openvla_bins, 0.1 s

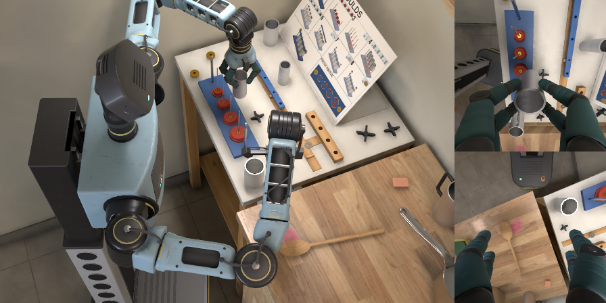R 124 62 1492, -1 53 85, -2 -85 53, 112, tips 19 -66 131, 19 66 131, -19 66 131, -19 -66 131. L 37 -214 1732, 1 53 85, 93 -33 19, 24, tips 19 20 130, 19 -21 131, -19 -20 131, -19 20 131. Base. Camera 1550, 0 -53 -85

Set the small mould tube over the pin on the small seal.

128 128 128 128 128 128 255 128 128 128 128 128 128 128 128 128 128 128 128 122 121 125 128 128 128 19 128 127 128 128 129 128 128 129 128 128 127 128 128 128 128
